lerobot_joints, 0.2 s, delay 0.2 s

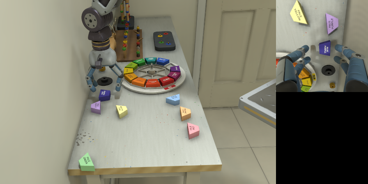R joints -31 60 81 0 39 -24, 782 332 54, 0 0 -100, 58 82 0, 70, tips 18 -43 146, 18 43 146, -18 42 146, -18 -42 146. Torso joints 520. Base. Camera 14 685 550, 71 -45 -54, -56 -83 -5
{"j1.pos": -30.5, "j2.pos": 60.4, "j3.pos": 81.1, "j4.pos": -0.2, "j5.pos": 38.5, "j6.pos": -24.0, "grip.pos": 55, "thumb_x.pos": 18.5, "thumb_y.pos": -42.7, "thumb_z.pos": 146.5, "index_x.pos": 18.4, "index_y.pos": 42.8, "index_z.pos": 146.3, "middle_x.pos": -18.4, "middle_y.pos": 42.3, "middle_z.pos": 146.0, "ring_x.pos": -18.4, "ring_y.pos": -42.3, "ring_z.pos": 146.2, "t1.pos": 519.8, "forward.pos": 0.0, "left.pos": 0.0, "turn_left.pos": 0.0}

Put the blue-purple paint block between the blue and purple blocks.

{"j1.pos": -30.6, "j2.pos": 61.3, "j3.pos": 81.0, "j4.pos": -0.1, "j5.pos": 37.7, "j6.pos": -24.0, "grip.pos": 55, "thumb_x.pos": 18.5, "thumb_y.pos": -42.9, "thumb_z.pos": 146.5, "index_x.pos": 18.4, "index_y.pos": 43.2, "index_z.pos": 146.3, "middle_x.pos": -18.4, "middle_y.pos": 42.6, "middle_z.pos": 146.0, "ring_x.pos": -18.4, "ring_y.pos": -42.7, "ring_z.pos": 146.2, "t1.pos": 519.9, "forward.pos": 0.0, "left.pos": 0.0, "turn_left.pos": 0.0}
